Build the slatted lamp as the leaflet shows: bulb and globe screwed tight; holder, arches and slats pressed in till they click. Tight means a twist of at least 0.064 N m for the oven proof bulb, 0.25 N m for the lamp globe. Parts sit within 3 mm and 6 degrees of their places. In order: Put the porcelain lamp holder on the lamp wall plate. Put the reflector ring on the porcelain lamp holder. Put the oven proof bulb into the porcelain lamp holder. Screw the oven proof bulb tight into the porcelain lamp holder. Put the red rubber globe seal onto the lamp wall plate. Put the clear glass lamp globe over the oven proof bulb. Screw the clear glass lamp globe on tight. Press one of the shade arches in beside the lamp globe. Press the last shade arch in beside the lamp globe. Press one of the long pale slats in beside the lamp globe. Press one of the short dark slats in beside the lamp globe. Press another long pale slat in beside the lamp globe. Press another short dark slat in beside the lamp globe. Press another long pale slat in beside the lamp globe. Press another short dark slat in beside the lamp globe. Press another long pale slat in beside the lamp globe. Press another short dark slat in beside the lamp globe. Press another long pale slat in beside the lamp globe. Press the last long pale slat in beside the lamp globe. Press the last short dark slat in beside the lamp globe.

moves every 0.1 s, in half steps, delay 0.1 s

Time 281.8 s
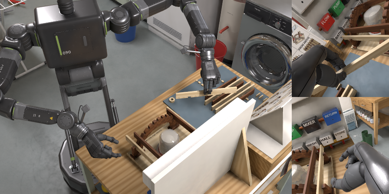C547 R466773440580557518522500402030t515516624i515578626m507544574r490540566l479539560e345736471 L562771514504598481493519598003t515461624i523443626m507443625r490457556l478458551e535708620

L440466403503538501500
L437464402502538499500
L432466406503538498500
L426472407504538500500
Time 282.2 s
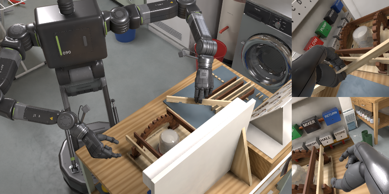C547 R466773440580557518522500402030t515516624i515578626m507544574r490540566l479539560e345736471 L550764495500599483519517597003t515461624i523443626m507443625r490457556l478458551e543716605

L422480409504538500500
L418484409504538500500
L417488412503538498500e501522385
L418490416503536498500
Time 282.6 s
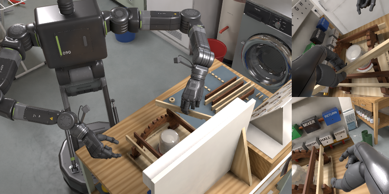C547 R466773440580557518522500402030t515516624i515578626m507544574r490540566l479539560e345736471 L535761477496599487543513589003t515461624i523443626m507443625r490457556l478458551e546723583

L416490417504536500500
L416490417504536500500
L415492416503536501500
L414496419502534499500
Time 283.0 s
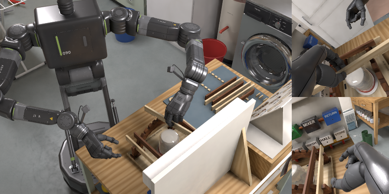C547 R466773440580557518522500402030t515516624i515578626m507544574r490540566l479539560e345736471 L519760460494599492564510576003t515461624i523443626m507443625r490457556l478458551e543726560

L425516433502522499500
L438534451e470510441
L464542475500502500500
L486532492
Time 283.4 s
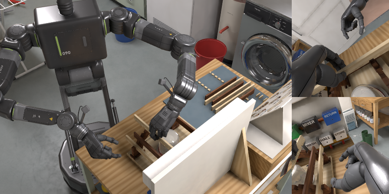C547 R466773440580557518522500402030t515516624i515578626m507544574r490540566l479539560e345736471 L505764447493600494574509567003t515461624i523443626m507443625r490457556l478458551e536729542

L498522501
L499514503
hold
hold
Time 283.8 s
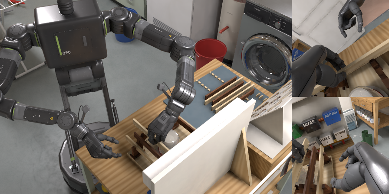C547 R466773440580557518522500402030t515516624i515578626m507544574r490540566l479539560e345736471 L505769447492600494574510566003t515461624i523443626m507443625r490457556l478458551e535731541

hold
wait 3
L498498504
L496498505
Lt501484494m499509496
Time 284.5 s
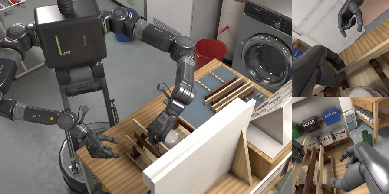C547 R466773440580557518522500402030t515516624i515578626m507544574r490540566l479539560e345736471 L505769447492600494574510567003t515461624i523443626m507443625r490457556l478458551e535731541

hold
hold
L499498503
L499502503499500498500
L502506503
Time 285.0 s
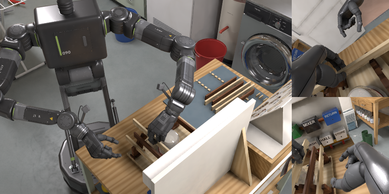C547 R466773440580557518522500402030t515516624i515578626m507544574r490540566l479539560e345736471 L505769448492600494574510567003t515461624i523443626m507443625r490457556l478458551e535731541

L499508503
L498510501
L497510499
L498510501
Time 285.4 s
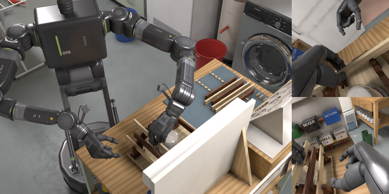C547 R466773440580557518522500402030t515516624i515578626m507544574r490540566l479539560e345736471 L505771447493600493574510567003t515461624i523443626m507443625r490457556l478458551e535732542

L498508501
L498508504
L497508502
L497510502
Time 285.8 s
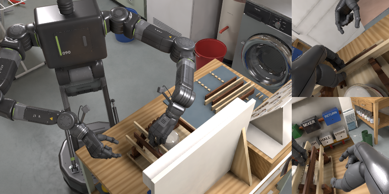C547 R466773440580557518522500402030t515516624i515578626m507544574r490540566l479539560e345736471 L505774448493600493574510567003t515461624i523443626m507443625r490457556l478458551e535733542

L498510501
L497512502
hold
L498498501500500500500
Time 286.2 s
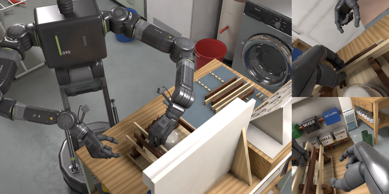C547 R466773440580557518522500402030t515516624i515578626m507544574r490540566l479539560e345736471 L505775447493599493574510567003t515461624i523444625m507443625r490457556l478458551e535734542

hold
hold
hold
hold
hold
